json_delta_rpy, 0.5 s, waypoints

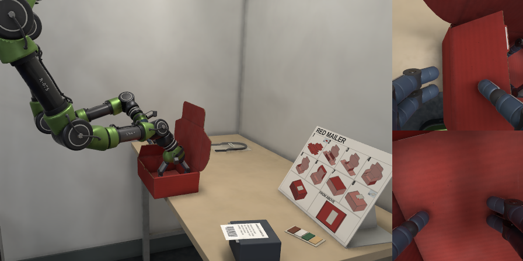R 606 -13 19, -1 0 -100, -100 8 1, 66, tips 0 -42 145, 12 41 147, -12 41 147. L 570 160 137, 47 -25 -84, -8 -97 24, 45, tips 0 33 146, 12 -30 146, -12 -29 146. Base. Camera 234 -1253 553, 34 91 -24, 94 -35 2

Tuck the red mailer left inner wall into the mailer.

{"right": {"position": {"x": -2.5, "y": -0.6, "z": -12.2}, "rotation": {"roll": -0.1, "pitch": -0.2, "yaw": -0.2}, "grip": 0.55, "thumb": {"thumb_x": 0.0, "thumb_y": -3.4, "thumb_z": 0.6}, "index": {"index_x": 0.0, "index_y": 0.7, "index_z": 0.9}, "middle": {"middle_x": 0.0, "middle_y": -0.2, "middle_z": 0.9}}, "left": {"position": {"x": 2.2, "y": -11.7, "z": -11.7}, "rotation": {"roll": 5.3, "pitch": 4.9, "yaw": 2.7}, "grip": 0.37, "thumb": {"thumb_x": 0.0, "thumb_y": 1.8, "thumb_z": 0.1}, "index": {"index_x": 0.0, "index_y": 0.5, "index_z": 0.2}, "middle": {"middle_x": 0.0, "middle_y": -0.3, "middle_z": 0.1}}}
